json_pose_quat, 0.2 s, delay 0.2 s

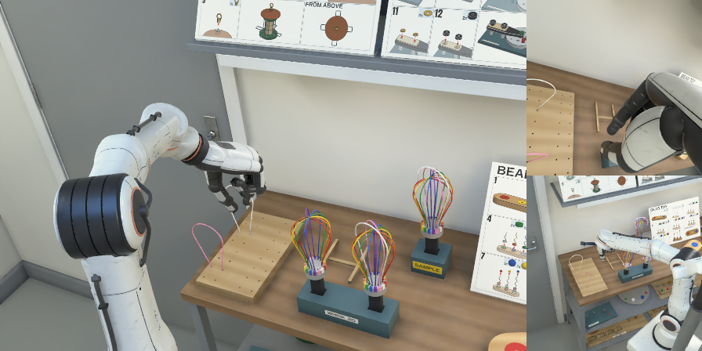R 594 -20 251, 0 -1 -100, 66 -75 1, 3, tips 22 49 176, 22 83 179, 9 62 105, -14 57 93, -31 55 84. Base. Camera -477 -362 1098, 79 21 -57, 15 -98 -14
{"arm": {"position": [0.594, -0.020, 0.251], "rotation": [0.006, 0.936, 0.352, -0.003], "gripper": 0.003, "thumb": [0.022, 0.049, 0.176], "index": [0.022, 0.083, 0.179], "middle": [0.009, 0.062, 0.105], "ring": [-0.014, 0.057, 0.093], "little": [-0.031, 0.055, 0.084]}, "base": [0.000, 0.000, 0.000]}

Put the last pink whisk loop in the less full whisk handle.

{"arm": {"position": [0.622, 0.058, 0.203], "rotation": [0.000, 0.854, 0.519, 0.002], "ring": [-0.014, 0.058, 0.093], "little": [-0.030, 0.055, 0.084]}}
